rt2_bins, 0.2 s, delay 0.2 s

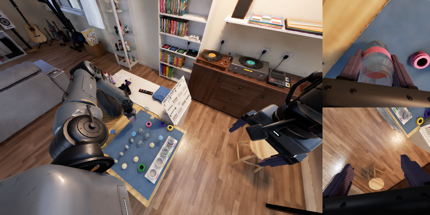R 461 48 1424, 0 0 -100, 0 100 0, 94. L 160 634 879, 0 0 -100, 91 -40 0, 53. Base. Camera 191 66 1737, 25 53 -81, 91 -42 0

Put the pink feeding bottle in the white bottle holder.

0 128 128 128 128 128 128 0 128 91 136 126 129 128 135 128 128 128
